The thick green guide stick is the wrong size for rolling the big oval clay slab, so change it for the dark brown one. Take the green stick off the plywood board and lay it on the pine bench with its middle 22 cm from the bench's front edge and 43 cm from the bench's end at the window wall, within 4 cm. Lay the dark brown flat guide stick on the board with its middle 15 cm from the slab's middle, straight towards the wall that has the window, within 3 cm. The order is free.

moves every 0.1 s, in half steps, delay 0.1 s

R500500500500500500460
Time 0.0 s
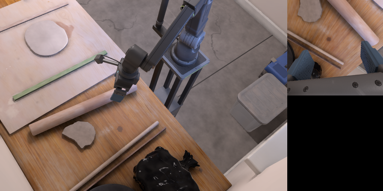C559 R512732386477597494510508599094

R490506508499498504460
R475514518499494512460
R457524531500492518500
R444532542502490523460
R436538550504490526464
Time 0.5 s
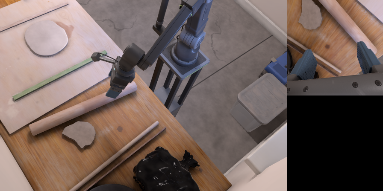C559 R505736391468595493505509600077

R432538551505488528500
R433536547505482530500
R437534544502476532500
R445532540501474527500
R450530537501472521500
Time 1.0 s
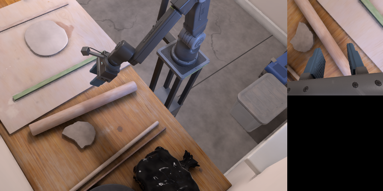C559 R488746403446584489487505599046

R452530535499470514500
R452532535498468508500
R449532539499470504500
R447532540500476500500
R446534542500480498500
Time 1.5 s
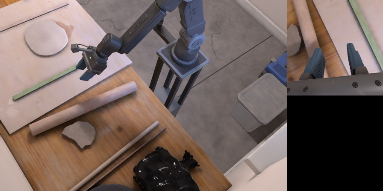C559 R475754413444579473460503592046

R443536546503480497500
R441538547505478497500
R440540549507476498500
R445536546507480498500
R453530538507486498500
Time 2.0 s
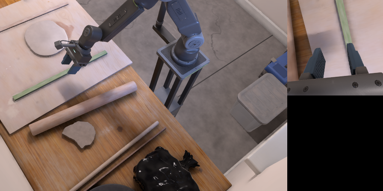C559 R459765425453581466443501582046

R469520523505492497500
R487508511
R497502503
hold
hold
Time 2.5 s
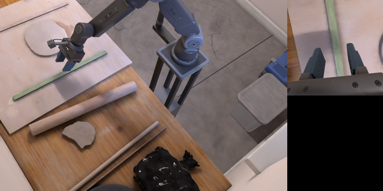C559 R454768430456583466439500579046

R493518494
R486536488500498500500
R484548488
R488548491500500500460
R493540494500500500460
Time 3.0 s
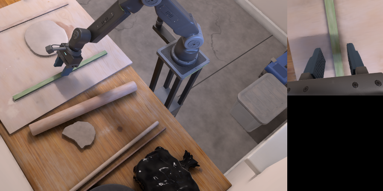C559 R451776428456583466438500579046

R499526498500500500460
R500512500
hold
R500500500500500500463
hold
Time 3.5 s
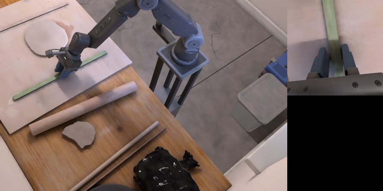C559 R451781427456583466438500579023

hold
hold
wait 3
R500478500
R500456498
R508434492
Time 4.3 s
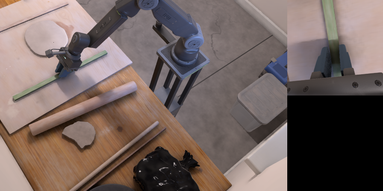C559 R451779427456583466438500579019

R518424484
R526432478
R527450476
R516474483
R505490495
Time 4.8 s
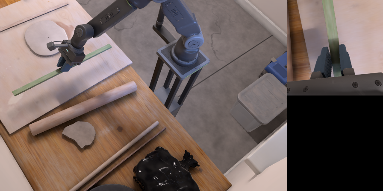C559 R456763423456583466438500579019

hold
hold
R518496484
R538494464
R557492446
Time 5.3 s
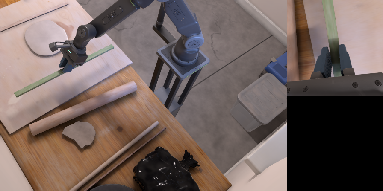C559 R459761420456583465438500579019

R569492437500498500500
R577490431
R580492427500496500500
R580494427498496500500
R580496427498496500500
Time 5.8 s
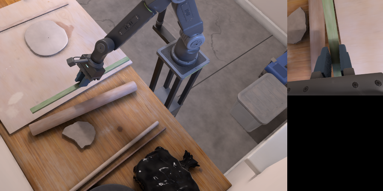C559 R478759402456583465437500578019

R580498425496496499500
R580500425496496499500
R580500425497496497500
R580500427495496497500
R580502427497496497500
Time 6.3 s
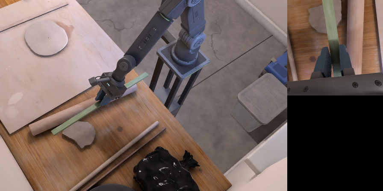C559 R499759383458582461435503576019

R578508427498496500500
R572530433502498500500
R563552444504500501500
R543568461506502501500
R522578479506502501500
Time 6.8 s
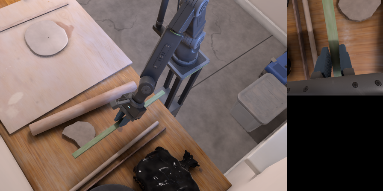C559 R518767366458582461434502575019

R508572492
R503560497
R500540498
R500524500500500500514
R500510502
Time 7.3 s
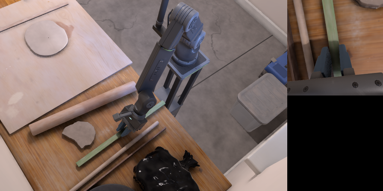C559 R520782363458583463434500575019

hold
hold
hold
hold
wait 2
R500480500
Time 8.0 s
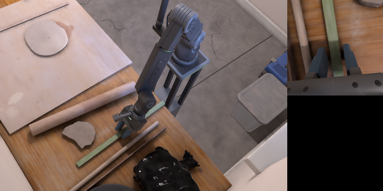C559 R520783364458583463434500575033

R500456498
R501434488
R503426472496502501492
R508442444495500503500
R512466420498498501500
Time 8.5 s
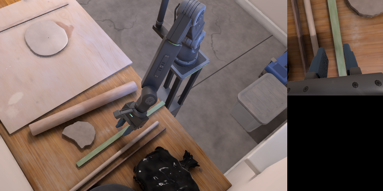C559 R520771361457582462435501576033

R512490412
R513506417504500499500
R509512430508502494500
R510512445511502490500
R509508465508500492500
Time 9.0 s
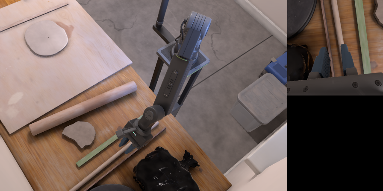C559 R523768340459584464434500575025

hold
R500500498500500498500
hold
hold
R493518496
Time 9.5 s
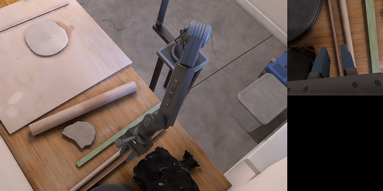C559 R524769336462587467434500575025

R486538490
R486550488
R490550489500500500475
R493540494
R499526498
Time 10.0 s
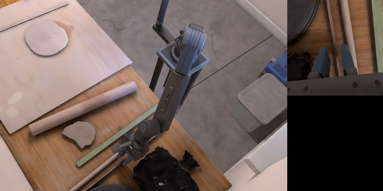C559 R522778333462587467434500575025

R500512500
hold
hold
hold
hold
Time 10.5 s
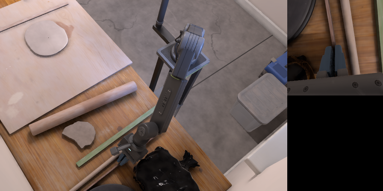C559 R522782333462587467434500575005

R500476500
R500450502
R494426509
R489416518
R483424527
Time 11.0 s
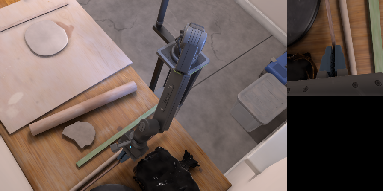C559 R521772334462587467434500575005

R480444530
R484470521
R494490509
hold
hold
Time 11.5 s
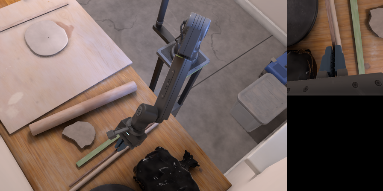C559 R517760339462587467434500575005

R486498521501500502500
R472496545505500503500
R456492567507502506500
R447492580509502506500
R440492590512502509500
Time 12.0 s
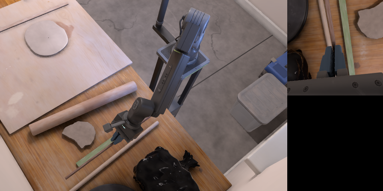C559 R512759348460587470435496576005

R440492592514502512500
R439492594516502512500
R439494594516502512500
R439496596515502514500
R438496594517502515500
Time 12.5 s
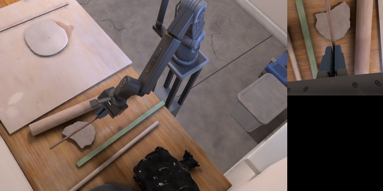C559 R496757372451585481437481575005

R438496594517502515500
R439498594517502515500
R439498594517502513500
R439498594517502513500
R439498594515502514500
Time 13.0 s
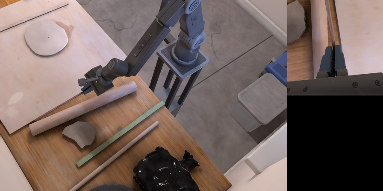C559 R480757398441580494441462571005

R439498594515502514500
R439498594514502512500
R440498592514502512500
R440500592512500511500
R440506592510498509500
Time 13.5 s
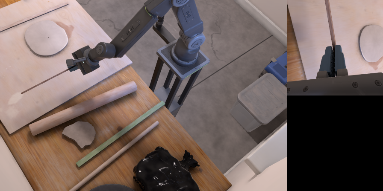C559 R464756423432573506448446566005

R443522587507500506500
R450540578
R466566555500502500500
R482584531
R493578513
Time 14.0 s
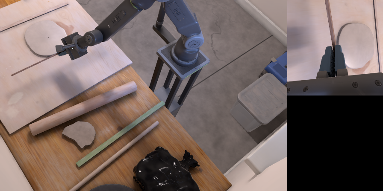C559 R450765444429570509450441564005

R497560505
R498540501
R500524500500500500514
R500508500500500500508
R500502500
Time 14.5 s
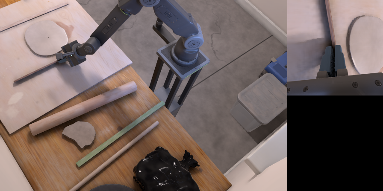C559 R449779446429570509450441564005

hold
hold
hold
hold
hold
R503498495
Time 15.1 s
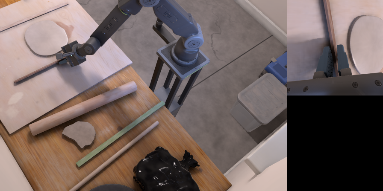C559 R449780446429570509450441564013

R507496489
R512494484
R517490482
R524476477
R531460475500500500540
